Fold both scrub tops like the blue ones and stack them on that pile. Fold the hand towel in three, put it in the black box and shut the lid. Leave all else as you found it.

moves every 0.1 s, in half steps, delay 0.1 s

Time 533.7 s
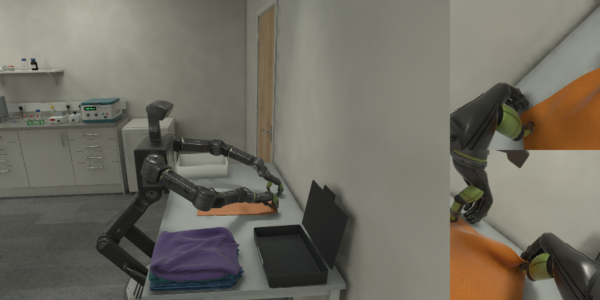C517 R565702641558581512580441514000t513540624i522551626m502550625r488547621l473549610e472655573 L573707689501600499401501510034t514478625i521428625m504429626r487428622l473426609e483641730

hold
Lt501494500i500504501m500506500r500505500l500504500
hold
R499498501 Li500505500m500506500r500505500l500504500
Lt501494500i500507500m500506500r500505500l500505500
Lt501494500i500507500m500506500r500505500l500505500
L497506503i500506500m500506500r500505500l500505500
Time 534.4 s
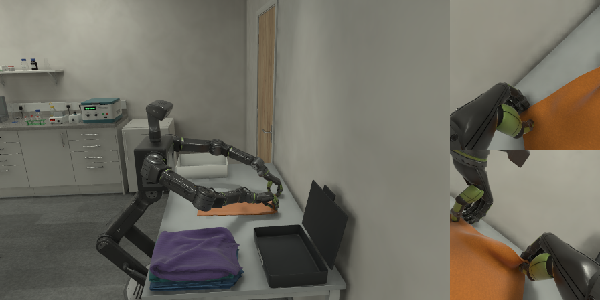C517 R565702641558581512580441514000t513540624i522551626m502550625r488547621l473549610e472655573 L573707689501600500401501510024t514474625i521434626m504436626r487434622l473431609e483641730

Lt500493499i500507499m500506499r500505500l500505500
Lt500493499i500507499m500506499r500505500l500505500
Li500506500m500506500r500505500l500505500
Lt501495500i500505500m500505500r500505500l500506500
Lt501495500i500505500m500505500r500505500l500506500
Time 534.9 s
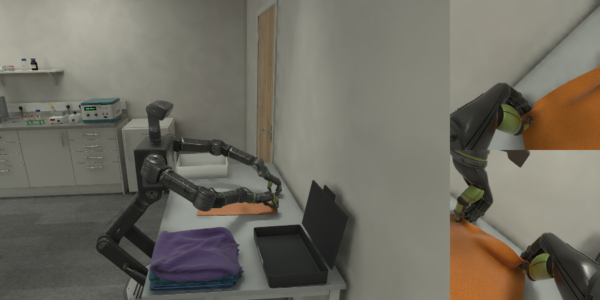C517 R565702641558581512580441514000t513540624i522551626m502550625r488547621l473549610e472655573 L573707689501600499401501510007t514467624i521444625m504445625r487442622l472439609e483641730

Lt501495500i500506500m500506500r500505500l500506500
Lt501499499i500506499m500506499r500506500l500506500
Lt501496499m500504499r500507500l500507500
Lt501490498m500503498
Lt501485497i499505498m500504498
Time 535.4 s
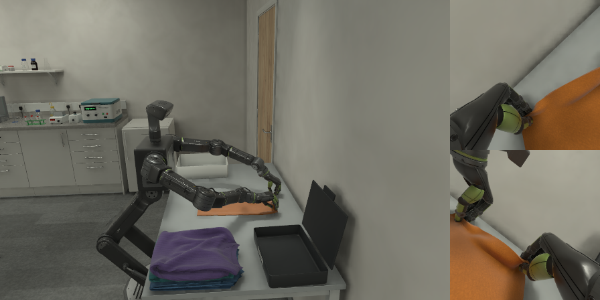C517 R565702641558581512580441514000t513540624i522551626m502550625r488547621l473549610e472655573 L573707689501600499401501510003t514467625i521450626m504450626r487450622l472448610e483641730

Lt502483495i499506497
Lm501506497
Lt502484495
Lt502484495i499508497
Lt503473489i499514494m501509495
